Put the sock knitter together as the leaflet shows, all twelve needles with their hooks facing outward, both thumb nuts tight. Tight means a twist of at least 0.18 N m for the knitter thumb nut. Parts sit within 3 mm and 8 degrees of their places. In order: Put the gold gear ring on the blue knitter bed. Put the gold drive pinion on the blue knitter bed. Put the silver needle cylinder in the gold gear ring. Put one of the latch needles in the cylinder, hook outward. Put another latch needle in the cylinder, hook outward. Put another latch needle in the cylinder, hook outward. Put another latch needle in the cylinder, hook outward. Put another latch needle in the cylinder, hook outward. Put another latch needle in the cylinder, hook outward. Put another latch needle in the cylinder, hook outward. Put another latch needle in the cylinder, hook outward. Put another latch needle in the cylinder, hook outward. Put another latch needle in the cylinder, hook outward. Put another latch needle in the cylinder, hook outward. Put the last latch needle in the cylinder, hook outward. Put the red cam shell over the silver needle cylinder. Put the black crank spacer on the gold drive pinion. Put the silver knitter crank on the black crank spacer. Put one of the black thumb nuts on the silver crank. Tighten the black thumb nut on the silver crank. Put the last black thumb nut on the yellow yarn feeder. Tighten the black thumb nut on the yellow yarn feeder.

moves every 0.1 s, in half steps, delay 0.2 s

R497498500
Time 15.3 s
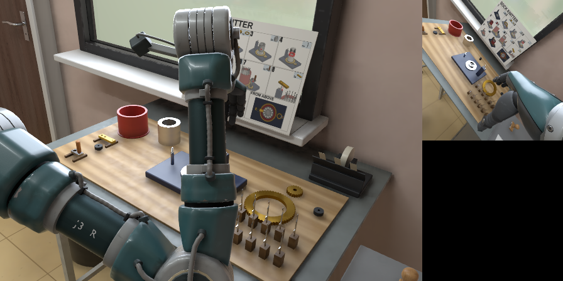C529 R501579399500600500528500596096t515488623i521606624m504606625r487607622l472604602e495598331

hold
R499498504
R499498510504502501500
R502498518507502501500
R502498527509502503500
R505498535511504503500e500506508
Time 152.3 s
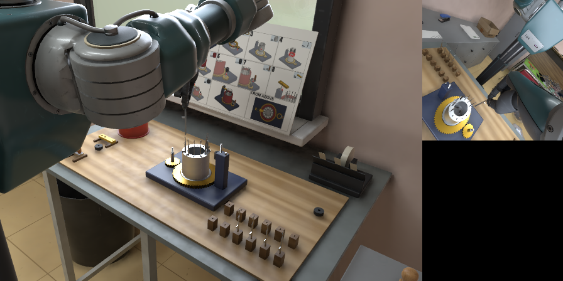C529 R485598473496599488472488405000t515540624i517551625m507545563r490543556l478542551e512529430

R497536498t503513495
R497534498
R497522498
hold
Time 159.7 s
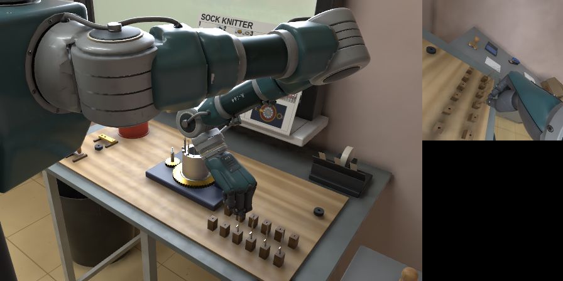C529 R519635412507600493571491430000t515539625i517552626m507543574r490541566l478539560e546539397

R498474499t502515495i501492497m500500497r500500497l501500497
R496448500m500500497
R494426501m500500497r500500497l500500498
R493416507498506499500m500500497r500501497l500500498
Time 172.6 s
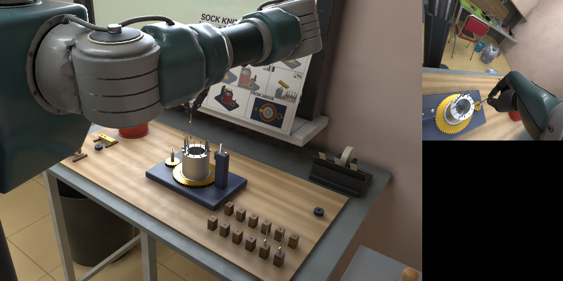C529 R489605480488599498404488476000t515542624i516554625m507545563r490543556l478541551e533537414

hold
hold
R500500500
R503502502504500498500
R502504504
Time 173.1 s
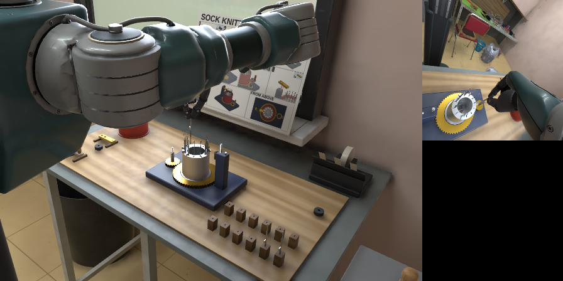C529 R489608480488599498404488476000t515542624i516554625m507545563r490543556l478541551e533538415

R500504500
R498504499
R497504498
hold
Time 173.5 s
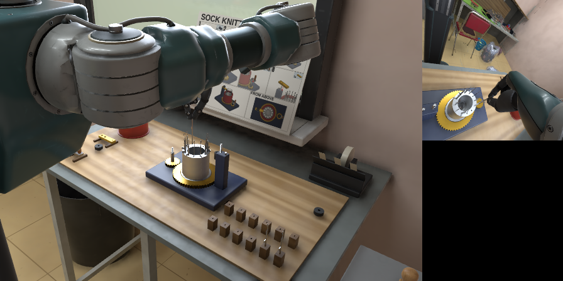C529 R490609480489599500404489476000t515542624i516554625m507545563r490543556l478541551e533539415

R497502498
R498504499
hold
R497504498
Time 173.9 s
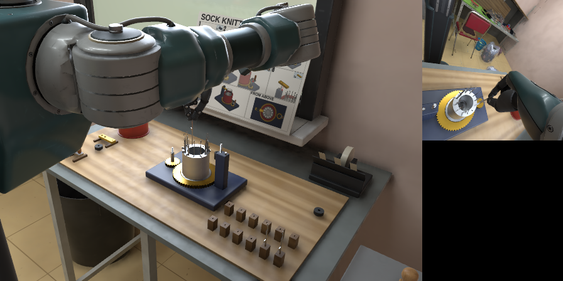C529 R490609480489599500404489476000t515542624i516554625m507545563r490543556l478541551e533539415

R497504498
R497508498
R497510501
R496512500
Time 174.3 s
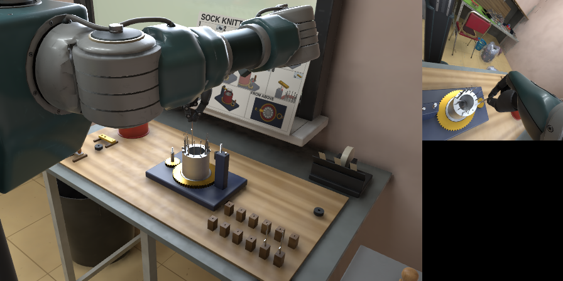C529 R490611480489599500404489476000t515542624i516554625m507545563r490543556l478541551e533540415

R497510498
R497510498
R498510499
R496510500
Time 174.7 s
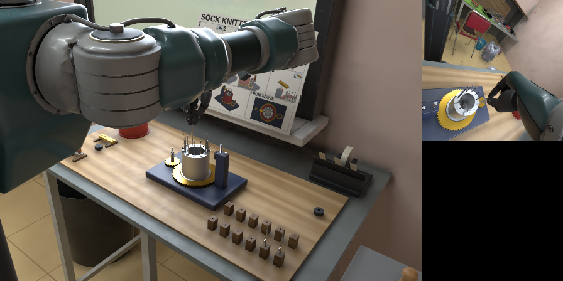C529 R490613480489599500404489476000t515542624i516554625m507545563r490543556l478541551e532541415

R497510498
R497510498
R498510499
R497508501
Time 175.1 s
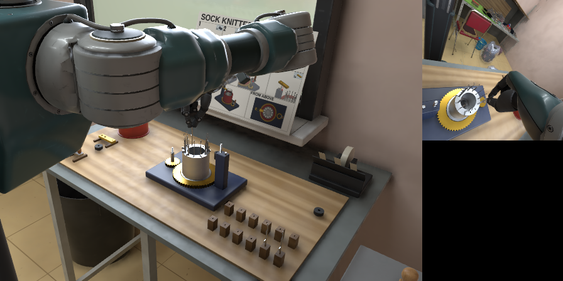C529 R490615480489599499404489476000t515542624i516554625m507545563r490543556l478541551e532542415

hold
hold
hold
Rt501506498i501494498
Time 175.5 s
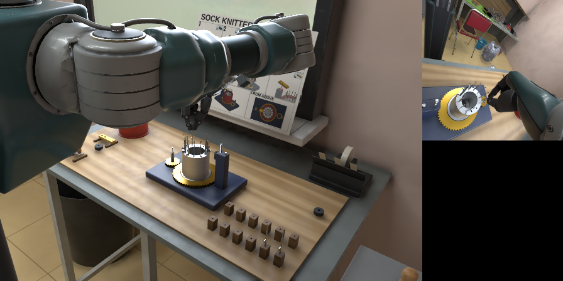C529 R490617481489599500404489476000t515542624i516554625m507545563r490543556l478541551e532543416

R497496498t501500500i500499500
Rt500499500i500501500
R497494498t500498500i500501500
R498494499t500498500i500502500
R498492499t500498500i500503500
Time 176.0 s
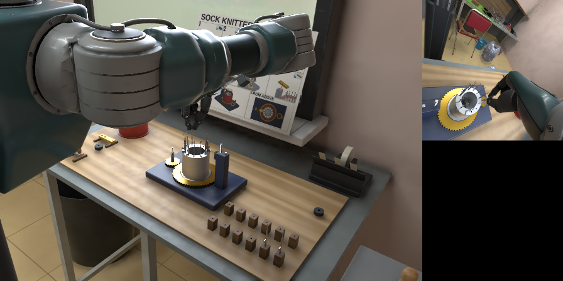C529 R490617480489599500404489476000t515540625i516555626m507545563r490543556l478541551e532543416

Rt500493500i499506500m500498503r500498504l500500502
Ri499505500m500499503l500499503
Rm500499507r500498507l501498506
Ri500501500r500500504l500499503
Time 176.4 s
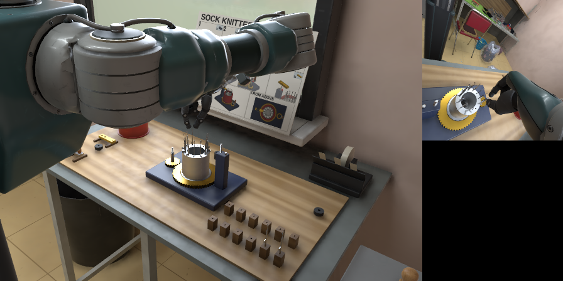C529 R490616480489599500404489476000t515536624i516559626m507544564r490542557l478541552e532543415

R497496498m500500503r500500504
R498476496m500500502r500500502l500500502
R502458489500494500500m500500502r500500502
R515458465500472500500r500500502
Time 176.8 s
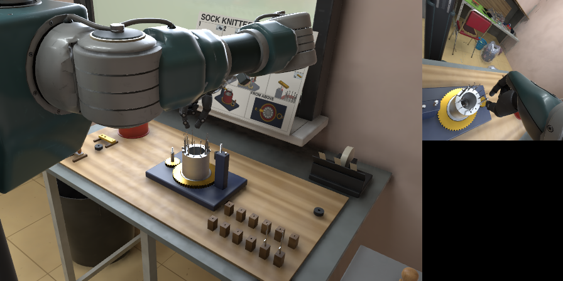C529 R490615480489599500404489476004t515533624i516561626m507544570r490541563l478540556e532542415

R531476437500450500500m500500502l500500502e508480491
R545498419498438499500m500500502r500499501
R548512410498432499500r500499501
R548520407498428499500m499500502
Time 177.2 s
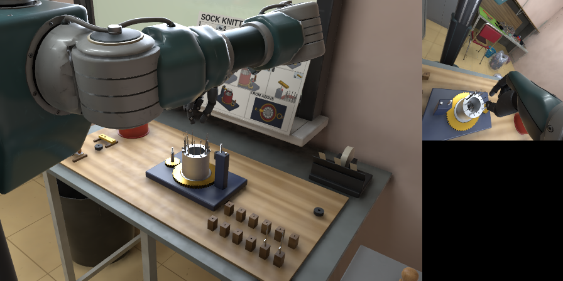C529 R495609472489599498412489454004t515533624i516561626m507544572r490541565l478540558e534538413

R546522406498426499500l501499501
R546524406499426497500
R546524406499428497500
R546524406498428499500e520488472
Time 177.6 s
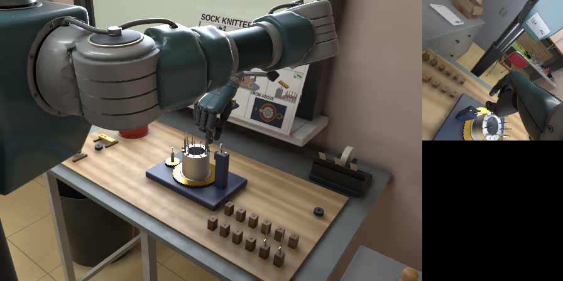C529 R505613453492599493445490417004t515533624i516561626m506544574r490540566l478539560e538537408

R547522404497428498500
R546522406499426497500
R546524406499426497500
R545524408499428497500
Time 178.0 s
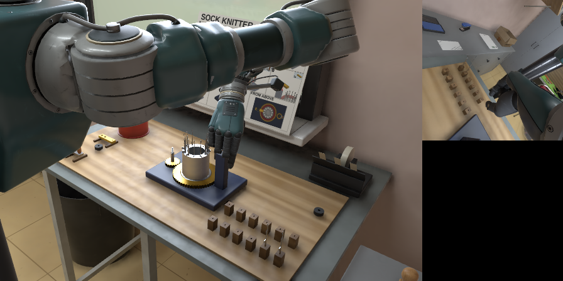C529 R516617434498599490492490401004t515533624i516561626m506544575r490540566l479539560e543534401

R548524407498428499500
R548524407498428499500
R545526408499430497500
R533536426501444498500e524524430
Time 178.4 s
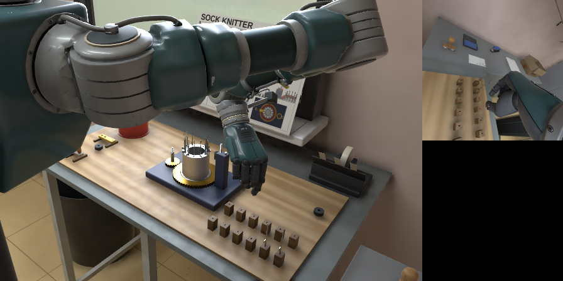C529 R526622415503600491542490410004t515533624i516561626m506544575r490540566l479539560e549532390

R522548450500462500500e517542447
R511550476498480499500
R503540492e503536495
R496524500e499526497
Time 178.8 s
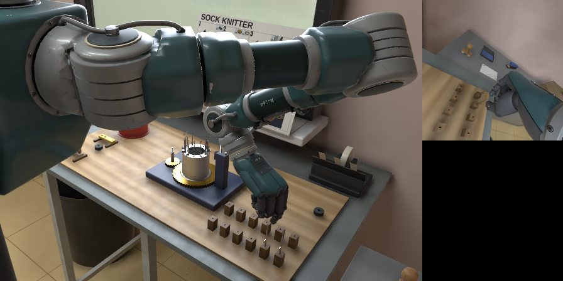C529 R533630402506600493570491429004t515533624i516561626m506544575r490540566l479539560e554536376

R497508498
hold
hold
R497500498t500503500i500497500
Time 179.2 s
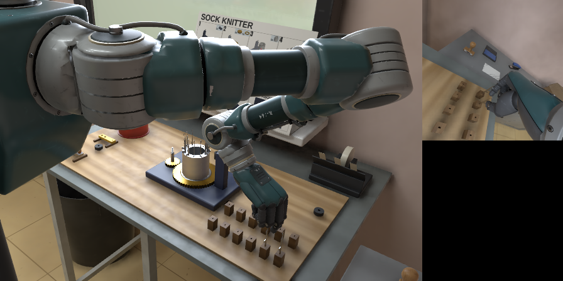C529 R533635402507599493571490430004t515533624i516561626m506544575r490540566l479539560e554541376

Rt500505500i500494500
Rt500505500
R496500500t501505500i501494500
Rt500505500i501494500
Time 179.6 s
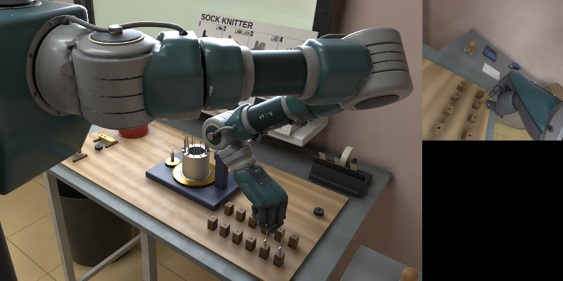C529 R533635401507599493571490430000t515536625i516557626m506544575r490540566l479539560e554541376

Rt500505500
Rt500502499
Rt501507497i501493497m501500498r500500498l500501498
Rt502512495i502489496m501500497r500500497l501500497
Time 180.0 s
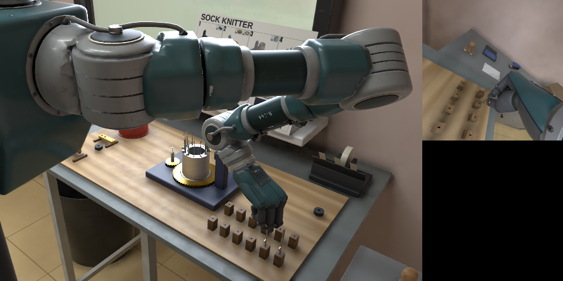C529 R533635402507599493571490430000t515539625i517553626m506544575r490540566l479539560e554541376

Rt502515494i502489495
R497496498i501491496m500500497r500500497l501500497
R497476498t502514495i501491496m500500497r500500497
R497450498m500500497l500500497
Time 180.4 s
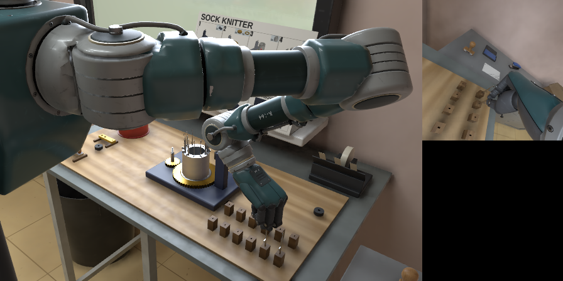C529 R533635401507599493571490430000t515539624i517550625m507544572r490540564l479539557e554541376

R496428500500502500500m500500497r500500497l500500498
R494420506500506500500
R484424528500526500500i502492496m500500497r500501497l500501498
R474432552500548500500
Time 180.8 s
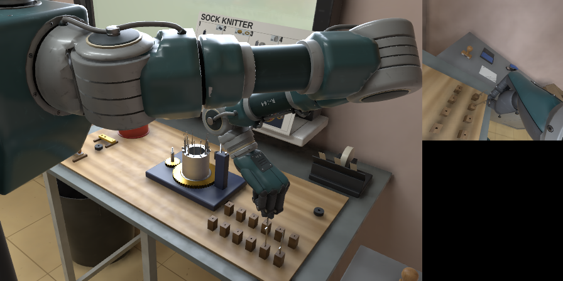C529 R533624401507600493570490430000t515538624i517549625m507544568r490540560l479539554e555537372

R465448573498566499500m500500497l500501498e483482563
R462462578498574499500t503514495m500500497r499501498e479488570
R459470578500576500500
R459470576500574500500
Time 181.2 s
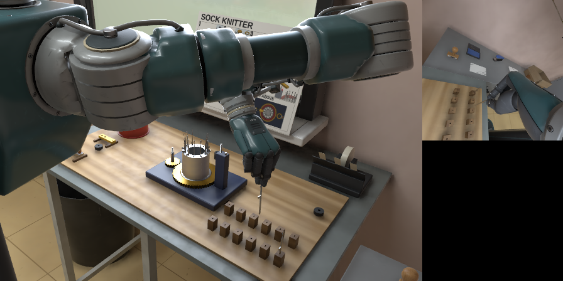C529 R528612412504599491541490410000t515538624i518549625m507544565r490541558l479540552e553532378

R457470575499574502500i500493497m500501499r500502499l500501499
R459470576499576502500
R459472576500576500500
R460470577500576500500
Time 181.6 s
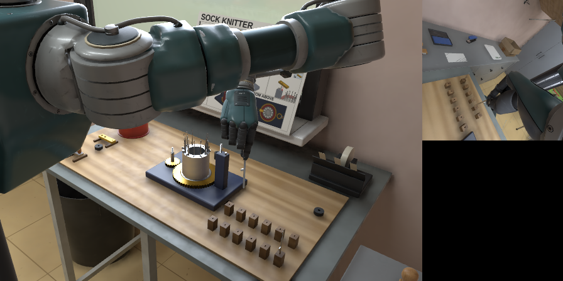C529 R519605428499599489490489401000t515538624i517549625m507544563r490542556l478541551e549531390

R459470576502576501500e488498523
R460470574502576501500e490492515
R461470575503576499500
R461470575500576500500
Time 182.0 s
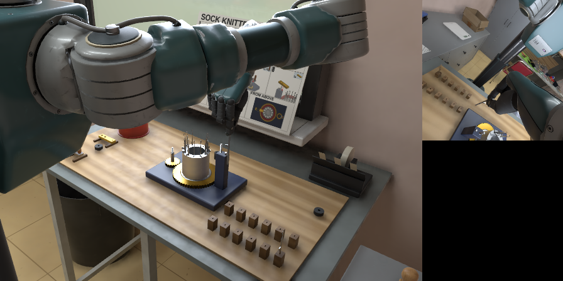C529 R511599444493599491441488420000t515538624i517549625m507545562r490543556l478541551e546532396

R460472577500576500500t504515495
R459474576502576501500
R459478576503576499500
R460484574503576499500
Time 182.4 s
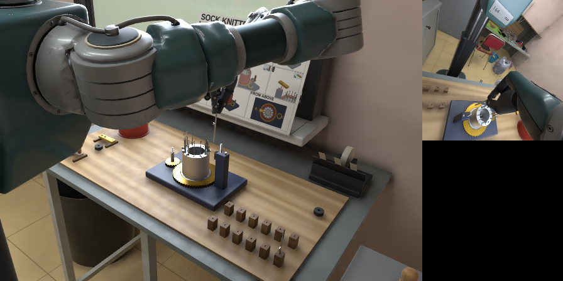C529 R504593461489599495408488462000t515538624i517549625m507545562r490543556l478541551e544530399

R461496572502574501500
R462510566502568501500
R475528543503546499500
R485540519503522499500
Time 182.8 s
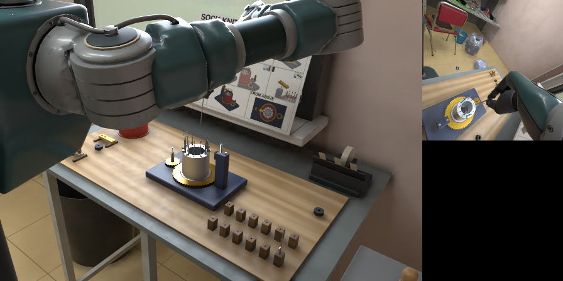C529 R496591476488599501402488512000t515538625i517549625m507545562r490543556l478541551e544528399

R495546504503508499500
R498542499
R498540499
R498538499
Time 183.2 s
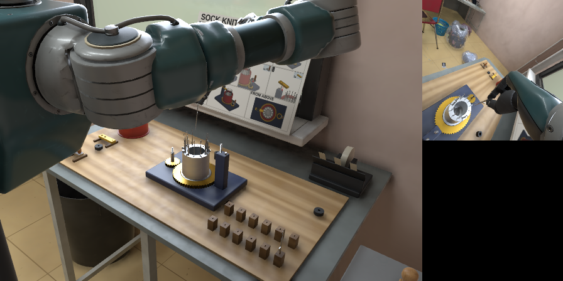C529 R493598481488599504405488528000t515538625i517549625m507545562r490543556l478541551e544531400

R497538498
R497534498
R497522498t504516494i501494497
hold
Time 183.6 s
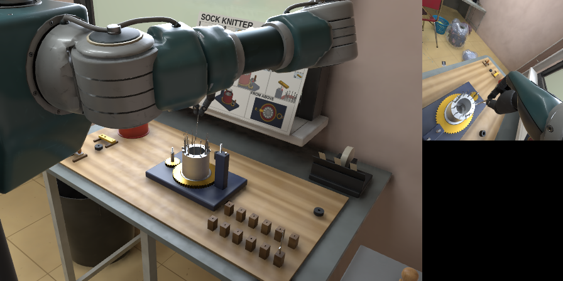C529 R494606481488599504405487528000t515538625i517549625m507545562r490543556l478541551e544535401

hold
hold
R498500499502500497500
R499502497505500492500e499486502
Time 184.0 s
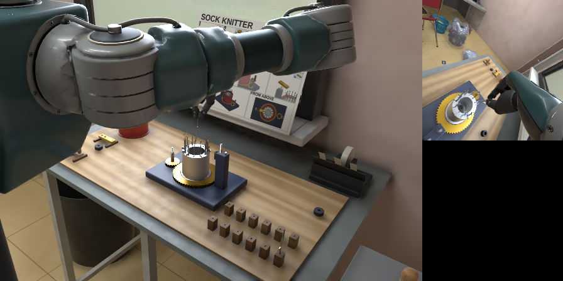C529 R494608480488599504405488528000t515539624i517549625m507545562r490543556l478541551e544536401

R498502496506500490500
R497502498
R497504498
R498504499
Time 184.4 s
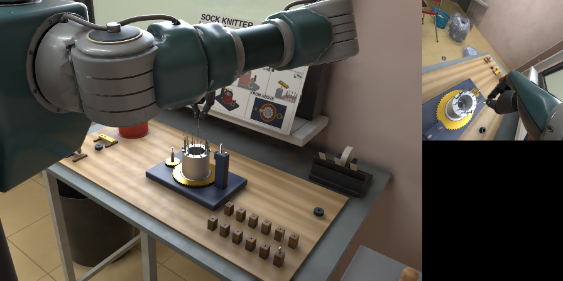C529 R494609480493599508404491527000t515539624i517549625m507545562r490543556l478541551e544534401

R498502499
R498502499
R497504498
hold
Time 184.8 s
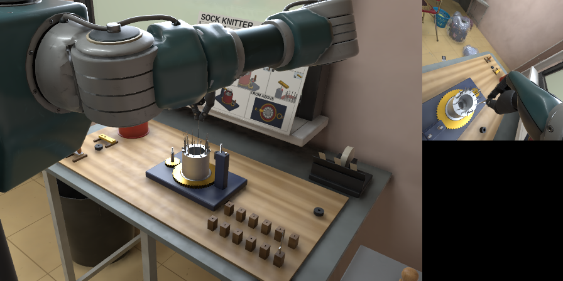C529 R494609480493599508404491527000t515539624i517549625m507545562r490543556l478541551e544534401

R497504498
R497506501
R497508501
R496508500
